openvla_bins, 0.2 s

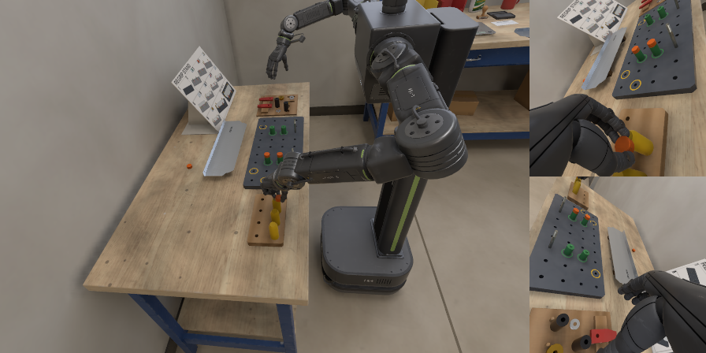R 71 -479 1322, 11 73 68, -66 56 -50, 81, tips 13 -10 103, 18 89 104, 3 90 105, -11 90 102, -24 88 86. L 42 60 871, 12 73 67, 61 48 -63, 16, tips 13 -23 104, 21 -50 106, 6 -52 105, -9 -35 49, -18 -34 44. Base. Camera 1593, -11 -73 -68

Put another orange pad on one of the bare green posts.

128 128 128 128 128 128 255 128 128 128 128 128 128 128 128 128 128 128 128 128 128 128 127 102 157 128 128 128 5 128 128 128 128 128 128 128 128 128 128 128 128 128 128 128 128 128 128
